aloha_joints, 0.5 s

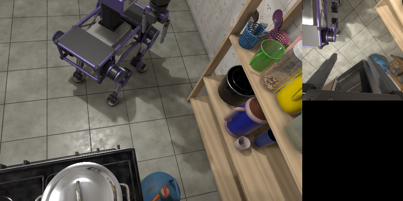R joints -67 21 0 111 0 48 67, 195 411 910, 0 0 -100, 0 100 0, 80. Torso joints 55. Camera 803 694 1596, -44 -15 -88, -54 83 13
[-1.170, 0.364, -0.002, 1.934, 0.001, 0.843, 1.167, 1.00, 0.055]

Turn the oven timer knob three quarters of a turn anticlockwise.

[-1.173, 0.347, -0.031, 1.979, -0.015, 0.749, 1.222, 1.00, 0.055]
